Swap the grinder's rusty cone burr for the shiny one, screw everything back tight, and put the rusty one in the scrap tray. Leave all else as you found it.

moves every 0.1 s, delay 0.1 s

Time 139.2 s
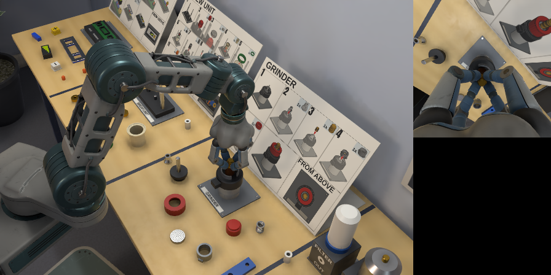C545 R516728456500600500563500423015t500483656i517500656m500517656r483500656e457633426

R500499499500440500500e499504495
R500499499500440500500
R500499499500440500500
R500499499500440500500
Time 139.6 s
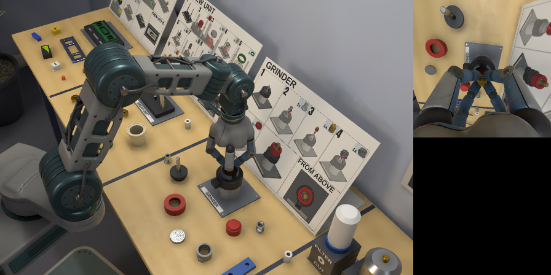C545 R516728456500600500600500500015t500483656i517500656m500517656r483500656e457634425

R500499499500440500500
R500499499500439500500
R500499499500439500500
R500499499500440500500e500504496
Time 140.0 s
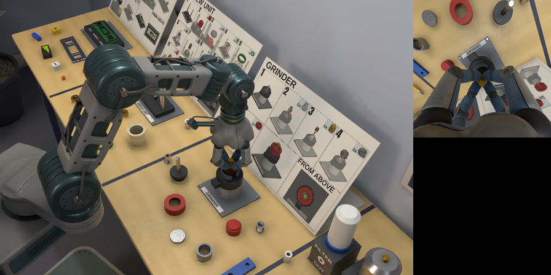C545 R516728456500600500563500578015t500483656i517500656m500517656r483500656e457634424

R500499499500440500500
R500499499500440500500
R500499499499440499500
R500499499500440499500
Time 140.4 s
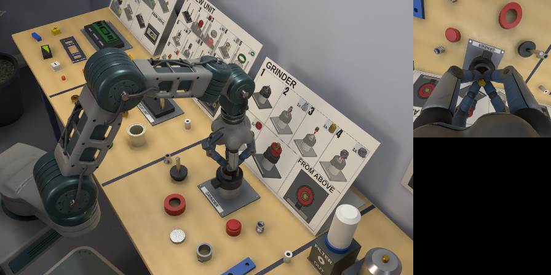C545 R516728456500600500481500598015t500483656i517500656m500517656r483500656e457636423

R500499499500439500500t500512494i481499489r520499488
R500499499499439500500
R500499499499440500500e498504497
R500499499500444500500t500509495i485499492m500485492r515499491
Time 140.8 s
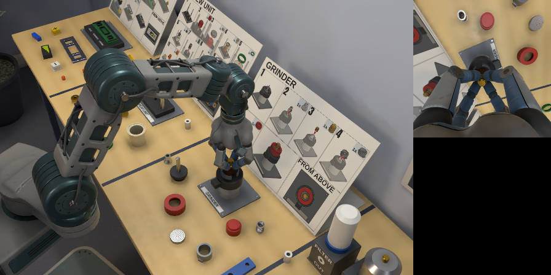C545 R516728456500600500412500547015t500483656i517500656m500517656r483500656e457636423

R500499499500463500500t500503499i495500498m500495498r505500498
R500499500500483500500t500499500i501500500m500501500r499500500
R500499500500494500500t500497500i503500500m500503500r497500500
R500500500500501500500t500496500i504500500m500504500r496500500
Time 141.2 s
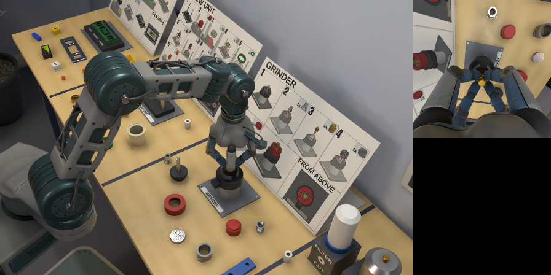C545 R516727456500600500400500503018t500481657i518500657m500519657r481500657e457637422

R500500501500523500500
R500500501500546500500i503500500
R500500500500558500500t500497500i503500500m500503500r498500500
R500500500500560500500i503500501m500503501r497500501
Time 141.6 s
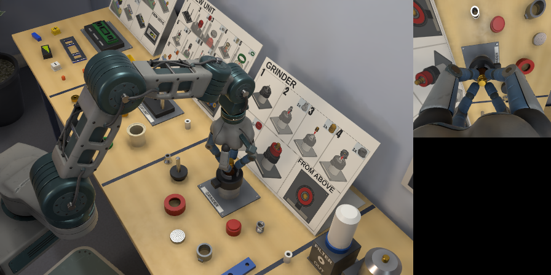C545 R516727455500600500410500544025t500478657i522500656m500522656r478500657e457636423

R500500500500560500500t500497501i503500501m500503501e499500499
R500500501500560500500
R499499500500560500500
R500500500500560500500r499500500
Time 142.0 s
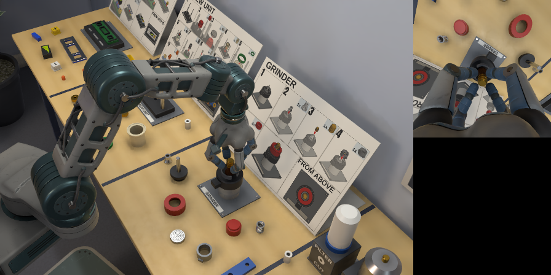C545 R516727455500600500477500597031t500475658i525500657m500525657r475500657e457636423

R500500500500561500500
R500500500500561500500
R500500501501560500500
R500500501501560500500e500500499
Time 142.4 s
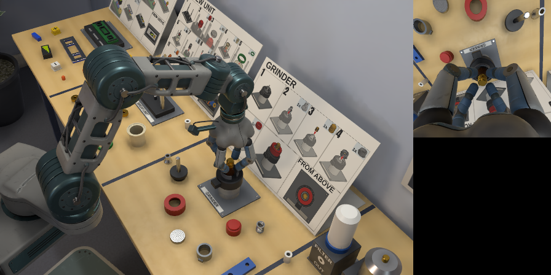C545 R516727456501600500561500579031t500475658i525500657m500525657r475500657e457634424

R500500500500560501500
R500500498500560501500
R501500500500560500500
R500499500500560500500
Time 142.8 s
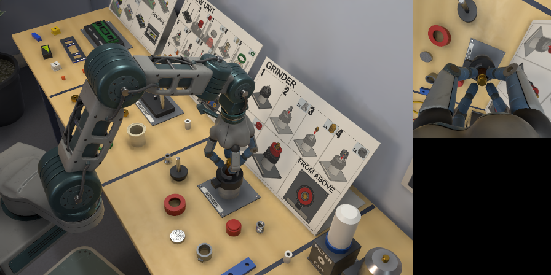C545 R516728456500600500600500504031t500475658i525500657m500525657r475500657e457634425

R500500499500560500500
R500500500500560500500e499499500
R500500500500560500500
R500499499500561500500
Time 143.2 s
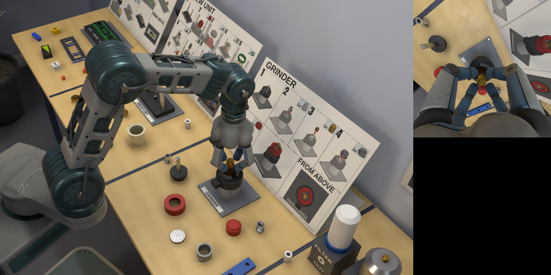C545 R516727456500600500567500425031t500475658i525500657m500525657r475500657e457633426

R500500500500561499500
R500500501500556499500t500506500i495500500m500494500r506500500
R499500501500537500500t500512500i489500500m500488500r512500500
R499500500500516500500t500513500i488500500m500488500r512500500
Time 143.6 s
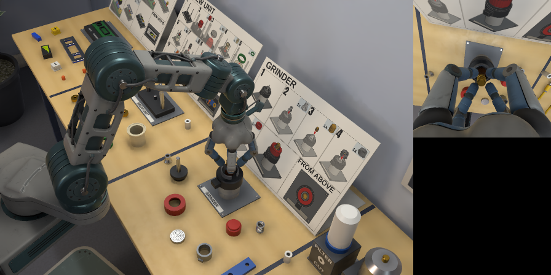C545 R516727456500600500490500400025t500478658i523500657m500522658r477500657e457632427

R500500499500504500500t500502499i497500499m500497499r503500499
Rt500506495i491500494m500490493r510500493
Rt500513491i482500488m500481487r519500487
Rm500482489r519500489
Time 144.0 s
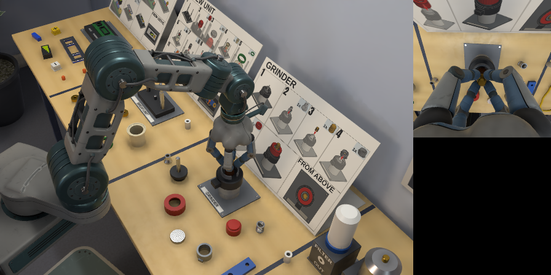C545 R516728456500600500483500401016t500482657i517500657m500517657r482500657e457632427

Rt500514492i482500489m500481488r520500488
R500498500500487500500t500510495i488500493m500487493r514500492e500502496
R500498500500464500500t500511494i485500492m500484491r516500491
R500498500500447500500t500512494i483500491m500482490r519500490
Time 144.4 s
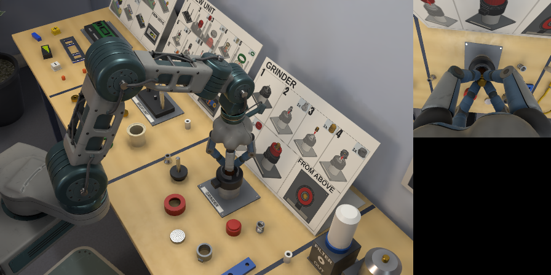C545 R516728456500600500497500400015t500483657i517500656m500517656r482500656e457632427

R500498500500441500500t500514492i481500489m500480488r521500488
R500498500500440500500
R500498500500440500500
R500498500500441500500e500504495
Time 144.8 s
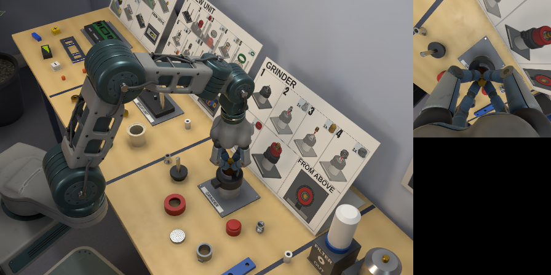C545 R516728456500600500573500432015t500483656i517500656m500516656r483500656e457633426

R500498500500441500500
R500498500500440500500
R500498500500440500500
R499498500500440500500
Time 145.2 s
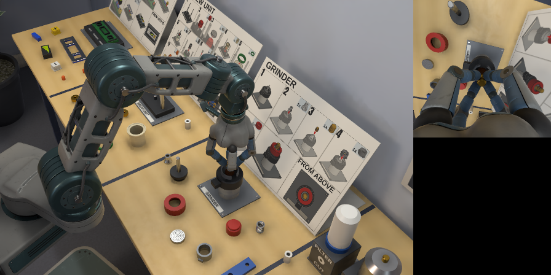C545 R516728456500600500599500512015t500483656i517500656m500516656r483500656e457634425

R499498500500441500500
R499498500500441500500
R499498500500440500500e500504497
R500498500500440500500
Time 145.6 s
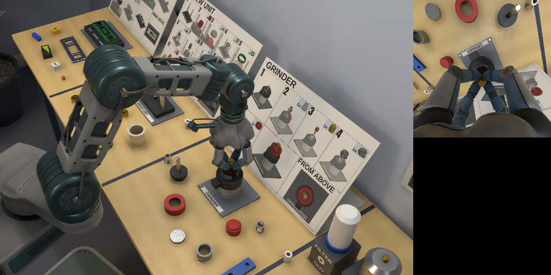C545 R516728456500600500555500584015t500483656i517500656m500517656r483500656e457634424

R500498500500441500500
R500497500499441500500
R499497500500440499500
R500498500500440499500
